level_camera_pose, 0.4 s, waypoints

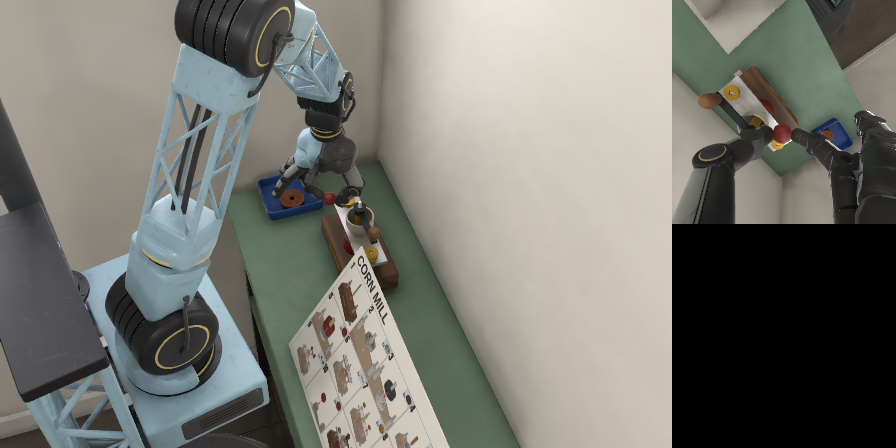R -23 1272 1137, 1 100 1, -93 0 37, 21, tips 0 -26 176, 30 99 175, 0 19 177, -30 109 170. Camera 1482, 0 77 64, 100 1 0
R494818534501600501407500537021t500500500i500500500m500500500r500500500

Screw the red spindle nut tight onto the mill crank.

R509815534500600501406500535007t500508498m500489496
